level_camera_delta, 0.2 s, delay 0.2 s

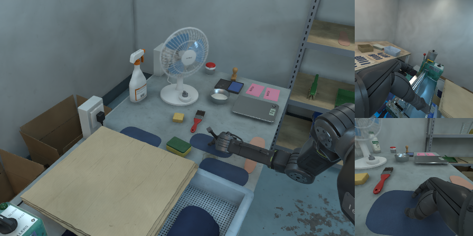R 190 921 1045, -47 77 43, 67 0 74, 17, tips 13 18 104, 13 59 105, 5 36 61, -8 34 54, -18 33 49. L 57 474 145, -36 55 75, 91 1 42, 81, tips 13 10 103, 18 -89 104, 3 -89 105, -11 -90 102, -24 -88 86. Camera 940, 2 60 80, 100 -3 0

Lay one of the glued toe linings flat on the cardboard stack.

R500509500500500500499t499502500i500500500m500500501r500500501l500501501 L500500500500500500500
